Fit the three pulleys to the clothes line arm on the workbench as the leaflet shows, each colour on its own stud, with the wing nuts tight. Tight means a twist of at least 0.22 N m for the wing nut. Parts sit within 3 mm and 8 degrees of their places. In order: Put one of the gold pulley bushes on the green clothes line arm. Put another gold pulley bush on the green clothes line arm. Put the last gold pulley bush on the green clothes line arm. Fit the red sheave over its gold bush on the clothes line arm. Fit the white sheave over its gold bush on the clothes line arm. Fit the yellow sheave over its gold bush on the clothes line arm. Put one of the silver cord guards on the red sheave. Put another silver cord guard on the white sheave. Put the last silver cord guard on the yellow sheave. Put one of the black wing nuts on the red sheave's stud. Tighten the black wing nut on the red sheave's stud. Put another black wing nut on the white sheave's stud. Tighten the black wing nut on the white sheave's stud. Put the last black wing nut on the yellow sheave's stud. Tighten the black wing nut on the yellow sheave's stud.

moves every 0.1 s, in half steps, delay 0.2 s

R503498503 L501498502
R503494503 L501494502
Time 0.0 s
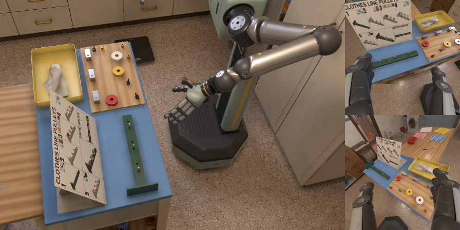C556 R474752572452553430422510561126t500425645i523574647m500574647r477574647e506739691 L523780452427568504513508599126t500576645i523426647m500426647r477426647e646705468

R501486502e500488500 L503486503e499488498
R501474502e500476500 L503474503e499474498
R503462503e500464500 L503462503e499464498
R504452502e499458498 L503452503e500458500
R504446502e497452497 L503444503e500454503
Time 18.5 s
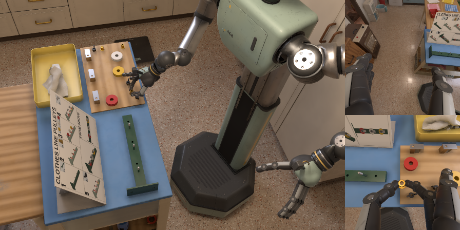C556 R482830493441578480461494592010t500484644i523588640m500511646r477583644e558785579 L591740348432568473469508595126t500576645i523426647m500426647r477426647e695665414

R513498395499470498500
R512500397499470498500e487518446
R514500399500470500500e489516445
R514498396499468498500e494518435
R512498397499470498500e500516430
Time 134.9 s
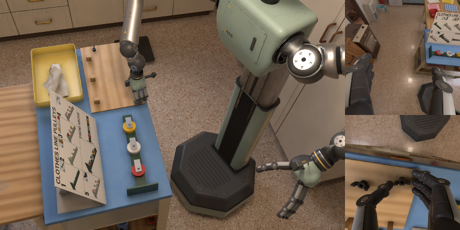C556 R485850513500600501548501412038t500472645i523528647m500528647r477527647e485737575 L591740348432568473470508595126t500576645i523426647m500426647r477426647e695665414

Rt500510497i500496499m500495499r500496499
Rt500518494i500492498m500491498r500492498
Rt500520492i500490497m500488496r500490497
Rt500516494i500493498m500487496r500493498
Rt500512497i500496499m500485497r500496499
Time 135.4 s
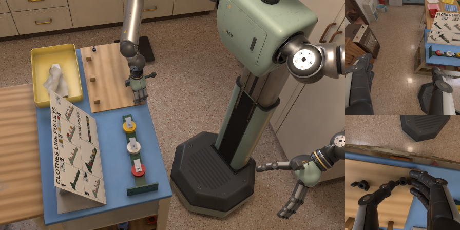C556 R485850513500600501548501412032t500479643i523519645m500529647r477518645e485737575 L591740348432568473470508595126t500576645i523426647m500426647r477426647e695665414

Rt500506499i500500501m500485497r500500501
Rt500503500i500502501m500487497r500502501
Rt500501500i500504501m500488497r500504501
R501490502t500499500i500504501m500490498r500504501
R501472502t500499500i500504501r500504501
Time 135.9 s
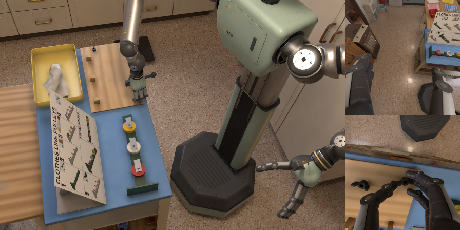C556 R485850513500600501548501412033t500479644i523517645m500530647r477517645e485737575 L591740348432568473470508595126t500576645i523426647m500426647r477426647e695665414

R502446499i500503501m500493499r500503501
R503422497t500501500
R505416481496492508500t500504499m500491498
R508428450489482522500t500505499i500499500r500499500
R511456422485474530500t500506499m500491498e485500466
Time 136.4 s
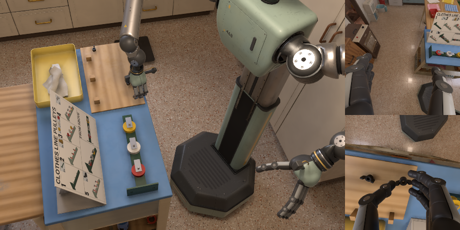C556 R485835511497600499550501413034t500476645i523521646m500527647r477521646e484731578 L591740348432568473470508595126t500576645i523426647m500426647r477426647e695665414

R512480403485468533500e481514448
R512496397484462531500t500505499m500493499e488526443
R512500397486460527500t500503499i500501500m500494499r500501500
R511500399489460522500t500502499
R509500397491458518500i500502500m500495498r500502500
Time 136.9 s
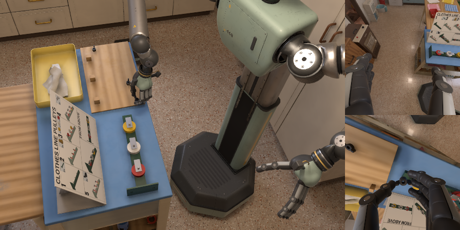C556 R486829488475595483570506429034t500476645i523520646m500527647r477520646e480735566 L590740348432568473470508595126t500576645i523426647m500426647r477426647e695665414

R509500400496456514500t500502500m500495499
R509500397502456512500m500494498e489506416
R509498393508456507500t500506499i500499500m500492499r500499500
R509498393513456503500t500508497i500497499m500491498r500497499
R507498394517458499500t500508498
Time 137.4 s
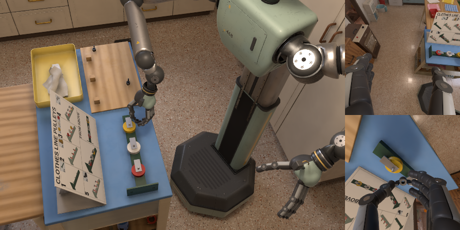C556 R488829459472591470591515462034t500475645i523522646m500526647r477522646e478738544 L591740348432568473469508595126t500576645i523426647m500426647r477426647e695665414

R507498394522458495500t500506499i500499500m500493499r500499500
R508496396527460491500t500504499
R510498394531464488500t500503499i500501501m500494499r500501501e547470339
R508500408528470487500t500502499i500502500r500501500e559462347
R506504434524478488500i500502500m500494498r500502500e563464372
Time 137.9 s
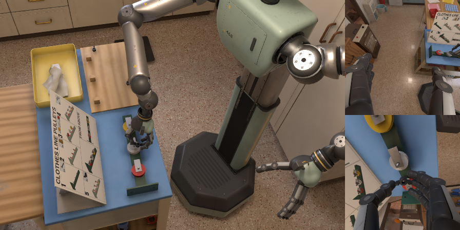C556 R490830430488597481599513504034t500476645i523520646m500527647r477520646e483734507 L591740348432568473469508595126t500576645i523426647m500426647r477426647e695665414

R502508452522482490500e575474386
R500508464518486491500t500502500m500495499e583488399
R500516477509492495500t500505499i500499500m500493499r500499500
R499526493t500509498i500497500m500491498r500497500
R498520501t500510497
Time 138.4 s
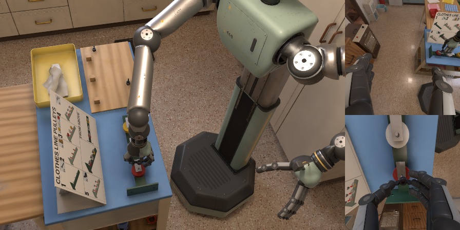C556 R491833413500600501597499524034t500475645i523522646m500526647r477522646e501729479 L591740348432568473469508595126t500576645i523426647m500426647r477426647e696665415

Rt500508498m500492498
Rt500505499i500500499m500493499r500500499
Rt500503499i500501500m500493498r500501500
Rt500502499i500502500m500494498r500502500
Ri500502501m500494499r500502501
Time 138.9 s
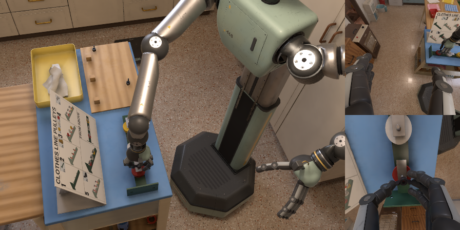C556 R491835413500600501597500524033t500476645i523519646m500527647r477519646e503731478 L591740348432568473470508595126t500576645i523426647m500426647r477426647e696665414

R502498506t500502500i500502501m500495499r500502501
R502498509t500503499m500493498
Rt500505499i500499500m500492498r500499500
Rt500505499i500499500m500494499r500499500
Rt500504499
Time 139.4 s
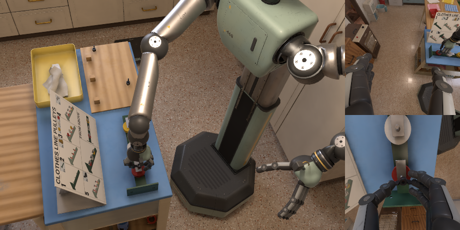C556 R491835413500600501597500524034t500475645i523521646m500526647r477521647e502731478 L591740348432568473469508595126t500576645i523426647m500426647r477426647e696665414

Rt500503499i500501500m500495499r500501500
R498496501
R496492501497500500500t500502499m500495499
R496496501494500499500
R498504504m500494499
